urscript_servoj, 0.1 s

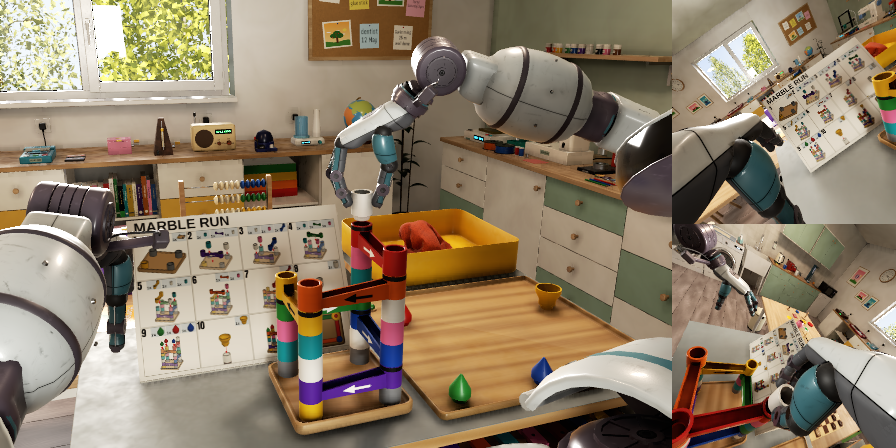R joints 146 32 -82 92 96 -71 19, 784 28 339, 1 0 -100, 70 71 0, 29, tips 22 33 153, 34 82 155, 9 83 155. L joints 116 74 -63 101 81 -59 12, 807 445 204, 20 -6 -98, -94 26 -21, 119, tips 22 14 152, 30 -130 154, 6 -130 154. Torso joints 271. Camera -97 578 604, 83 -47 -29, -49 -87 1
servoj([2.5436, 0.5519, -1.4356, 1.6052, 1.6670, -1.2460, 0.3327]) # right
rq_move(192) # right
set_thumb([0.022, 0.033, 0.153]) # right
set_index([0.034, 0.082, 0.155]) # right
set_middle([0.009, 0.083, 0.155]) # right
servoj([2.0248, 1.2862, -1.0915, 1.7549, 1.4113, -1.0378, 0.2110]) # left
rq_move(0) # left
set_thumb([0.022, 0.014, 0.152]) # left
set_index([0.030, -0.130, 0.154]) # left
set_middle([0.006, -0.130, 0.154]) # left
set_torso([0.271])

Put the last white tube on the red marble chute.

servoj([2.5293, 0.5575, -1.4382, 1.6194, 1.6534, -1.2358, 0.3392]) # right
rq_move(224) # right
set_thumb([0.022, 0.042, 0.152]) # right
set_index([0.033, 0.077, 0.154]) # right
set_middle([0.009, 0.077, 0.153]) # right
